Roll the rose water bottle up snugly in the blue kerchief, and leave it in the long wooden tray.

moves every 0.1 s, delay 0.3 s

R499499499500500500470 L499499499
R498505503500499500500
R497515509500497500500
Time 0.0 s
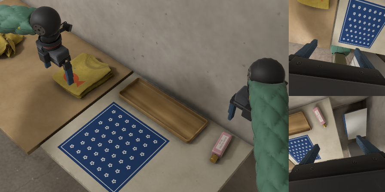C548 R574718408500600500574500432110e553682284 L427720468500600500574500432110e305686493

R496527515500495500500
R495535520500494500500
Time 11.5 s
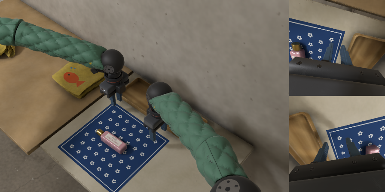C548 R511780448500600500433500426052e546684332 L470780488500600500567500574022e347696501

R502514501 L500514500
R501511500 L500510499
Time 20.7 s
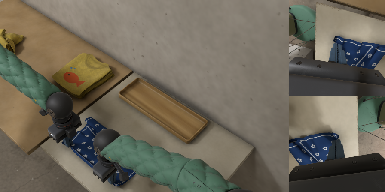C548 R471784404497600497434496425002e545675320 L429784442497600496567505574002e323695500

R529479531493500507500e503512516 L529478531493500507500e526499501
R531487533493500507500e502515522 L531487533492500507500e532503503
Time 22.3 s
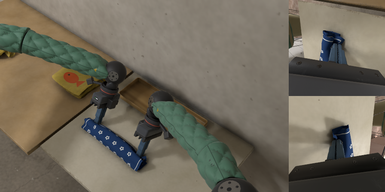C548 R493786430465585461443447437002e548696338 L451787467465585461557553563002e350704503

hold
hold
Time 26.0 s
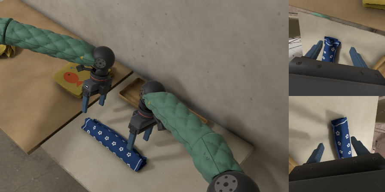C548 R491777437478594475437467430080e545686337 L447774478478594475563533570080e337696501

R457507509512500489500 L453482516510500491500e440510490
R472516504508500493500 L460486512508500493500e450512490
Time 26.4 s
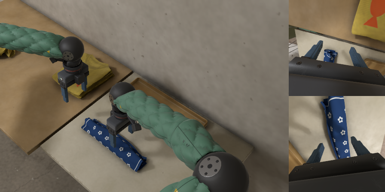C548 R475777442496600495434493426080e538675342 L428766487494600493566509574080e310695498

R502518499
R500509498
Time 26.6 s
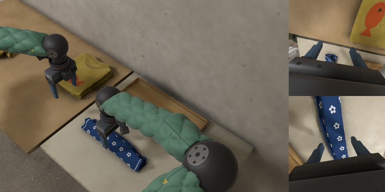C548 R470783443500600499433500425080e534673347 L419763490500600499567500575080e293699494

L499498498
hold
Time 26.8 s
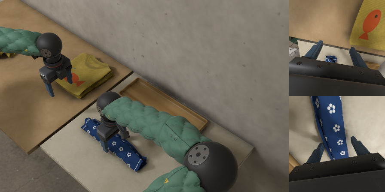C548 R471787443500600500433500425080e534675348 L418763491501600500567500575080e292700494

hold
R501499499501500500460
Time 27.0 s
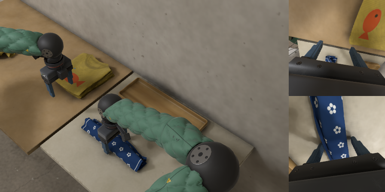C548 R471788443500600499433499425080e534676349 L418763491500600500567500575080e292700494

R501499499500500500460
R501499499500500500460
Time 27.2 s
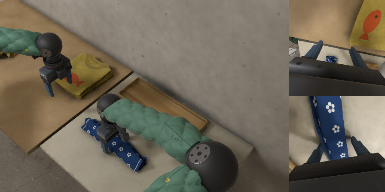C548 R470788443500600500434500425080e534676349 L417763491500600500567500575080e291700493

R500499499500500500460
R499499498500500500490
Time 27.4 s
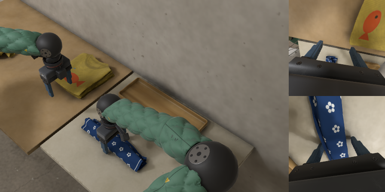C548 R470788443500600500434500425062e534676349 L417763491500600500567500575080e291700494

R499498498500500500490
R500498499500500500490
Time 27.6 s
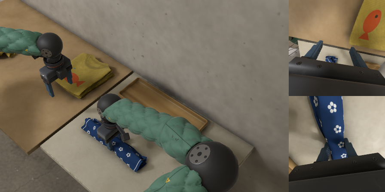C548 R471788443500600500433500425041e534676349 L418763491500600500567500575080e291700494

hold
hold
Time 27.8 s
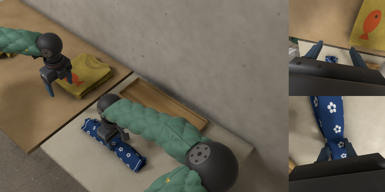C548 R470788443500600500433500425040e534676349 L418763491500600500567500575080e291700494

hold
hold
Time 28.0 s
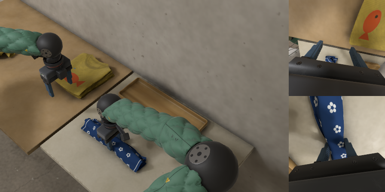C548 R470788443500600499433500425040e534676349 L418763491500600500567500575080e291700494

hold
R501489500
R503479501
R506469503e499492495
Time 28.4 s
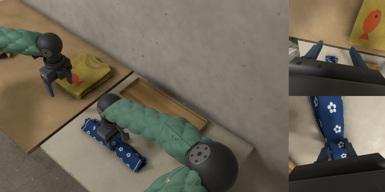C548 R470788443500600500433500425040e534676349 L418763491500600500567500575080e291700494

R509464506e498491495
R516467513e499497498
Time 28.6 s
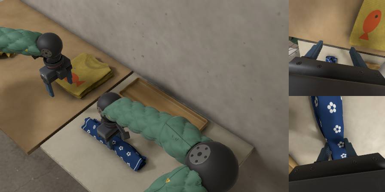C548 R471786443500600500433500425040e534676349 L418763491500600500567500575080e291700494

R523476519e501504503
R530486525e502510508
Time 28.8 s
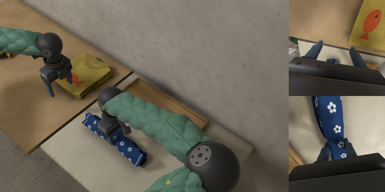C548 R473777445500600500434500425040e534671346 L418763490500600500567500575080e291700494

R534495528e502515513
R536498530e501518516
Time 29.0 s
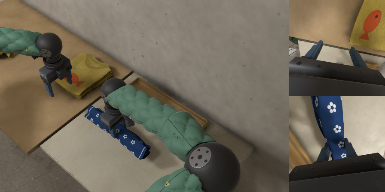C548 R476773448500600499433500425040e534671345 L417763490500600500567500575080e291700494

R535497530e500518518
R534498529e499518519
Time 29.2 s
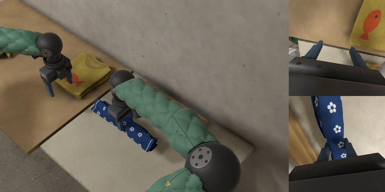C548 R483771454500600499433499425040e534672345 L418763491500600500567500575080e291700494

R534498529e498519521
R534498529e497519522
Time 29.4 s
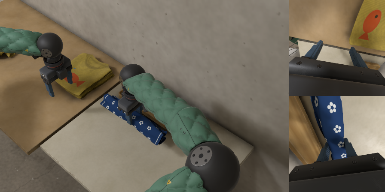C548 R492771463499600499433499425040e534676349 L418763491500600499567500575080e291700494

R535499529e496520523
R534502528e495522524
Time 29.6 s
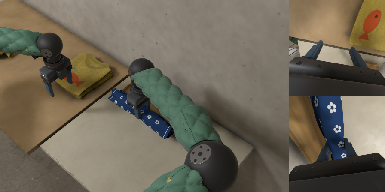C548 R500771469499600499433499425040e534679352 L418763491500600500567500575080e291700494

R530507525e495524525
R520517517e496524523
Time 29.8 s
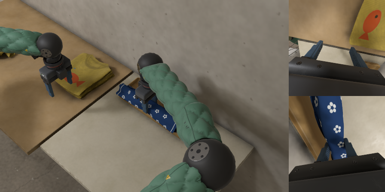C548 R507771476499600499433499425040e534682356 L418763491500600500567500575080e291700494

R510525508e498523518
R503526502
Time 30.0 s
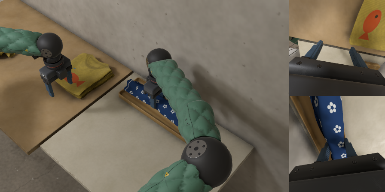C548 R512772480499600499433499425040e533684358 L418763491500600500567500575080e291700494

R501522499
R500516498
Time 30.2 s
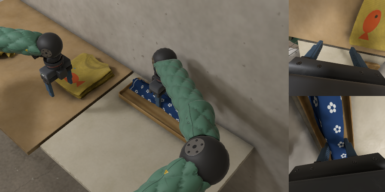C548 R516777484499600499433499425040e533688361 L418763491500600500567500575080e291700494

R500510499
R500504499
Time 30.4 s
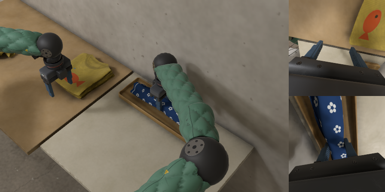C548 R517782484500600499433499425040e533691362 L418763491500600500567500575080e291700493

hold
hold
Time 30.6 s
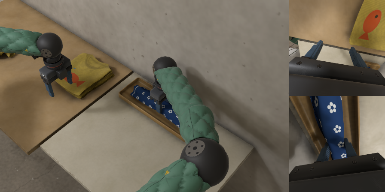C548 R517786484500600500433500425040e534693363 L418763490500600500567500575080e291700493

hold
hold
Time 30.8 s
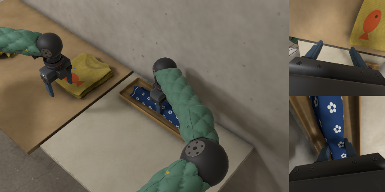C548 R517787484500600500433500425040e534694363 L418763491500600500567500575080e291700493

R500498498501500500518
hold
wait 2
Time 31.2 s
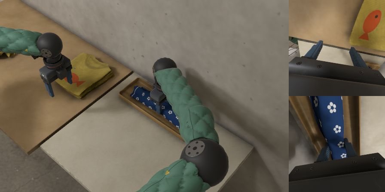C548 R517787484500600500433500425040e534694363 L418763491500600500567500575080e291700493

hold
R499492499
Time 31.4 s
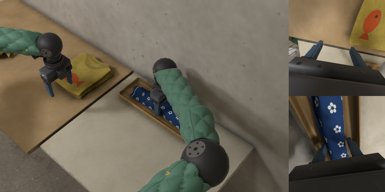C548 R517787484500600500433500425058e534694363 L418763490500600500567500575080e291700493

R500481499
R499469497
R498462494e495487500
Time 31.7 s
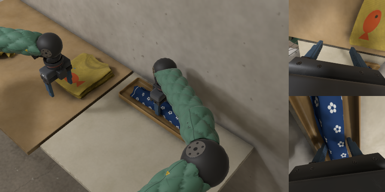C548 R517786484500600500433500425058e534694363 L418763491500600500567500575080e291700494

R493457484
R488460472
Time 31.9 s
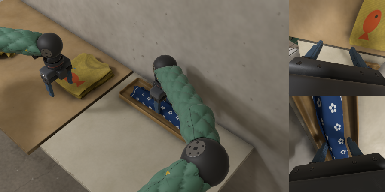C548 R517782484500600500433500425058e534692362 L418763491500600499567500575080e291700493

R485460464
R485462462
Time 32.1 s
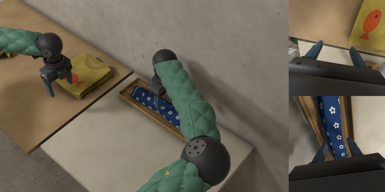C548 R515771482500600500433500425058e533685358 L418763491500600500567500575080e291700493

R486466465e502481478
R488474473
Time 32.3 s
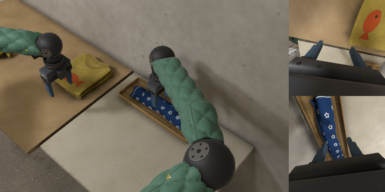C548 R512763474500600501434501425058e535680351 L418763490500600500567500575080e291700494

R492483483
hold
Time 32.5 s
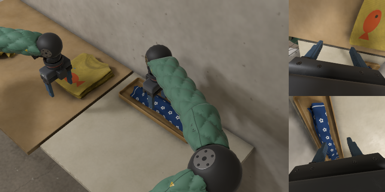C548 R510757468500600501434501425058e536677347 L418763490500600500567500575080e291700494

R500498498
hold
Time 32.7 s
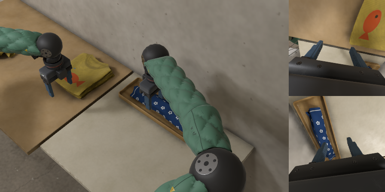C548 R507752463500600501434501425058e536672342 L417763490500600500567500575080e291700494

hold
hold
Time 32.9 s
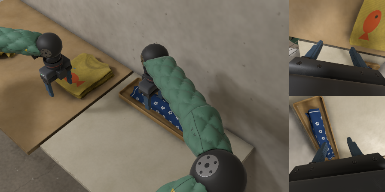C548 R507752463500600500433500425058e536672341 L417763491500600500567500575080e291700494

hold
hold
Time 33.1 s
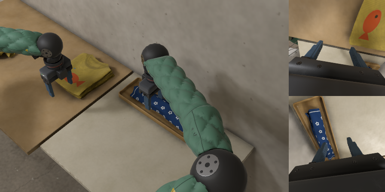C548 R507752463500600500433500425058e536672341 L418763491500600499567500575080e291700494

hold
hold
